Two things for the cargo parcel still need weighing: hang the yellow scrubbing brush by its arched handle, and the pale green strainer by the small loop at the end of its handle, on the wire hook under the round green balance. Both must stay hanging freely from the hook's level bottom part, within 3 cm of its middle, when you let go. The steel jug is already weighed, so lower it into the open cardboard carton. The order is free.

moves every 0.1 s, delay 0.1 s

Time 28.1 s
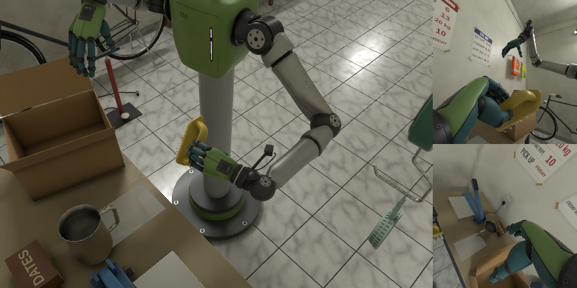C548 R424633446500600500471500404096t515488623i521606624m504606625r487607622l472604602e379620526 L487695424441532574566572521021t515473624i521437626m504437625r488438621l473440609e589701454

L543491487519482499500e520516547
L545491487518481498500e515518549
L546491489517481498500e510517549
L545491490516481498500e505516547
L546491491515480498500e501516546
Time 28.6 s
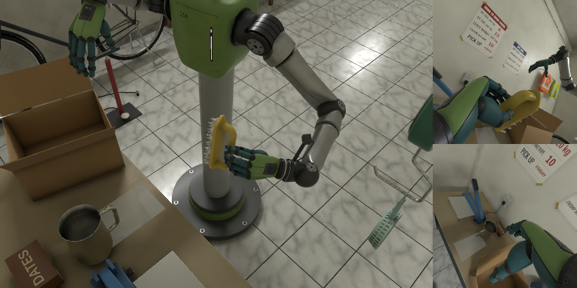C548 R424633446500600500471500404096t515488623i521606624m504606625r487607622l472604602e379620526 L511689416418510557552555565021t515473624i521437626m504437625r488438621l473440609e599709480

L546492493514479497500e502510544
L546493493514478497500
L545493494513478497500
L544493495512478496500
L543492497511478496500
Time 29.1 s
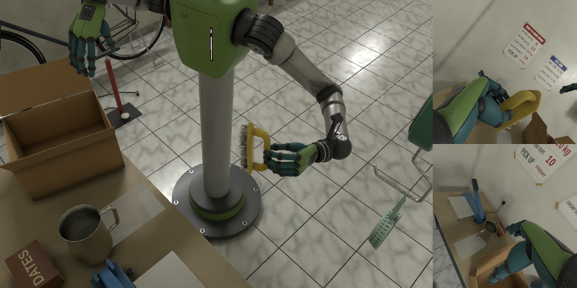C548 R424633446500600500471500404096t515488623i521606624m504606625r487607622l472604602e379620526 L538684409402504518518528594021t515473624i521436626m504437625r488438621l473440609e604711504

L543491497510477496500e513479536
L542491496509477496500e508482532
L542490497508476495500e504486530
L543489499506476495500e502488527
L543486500505476495500e501489524
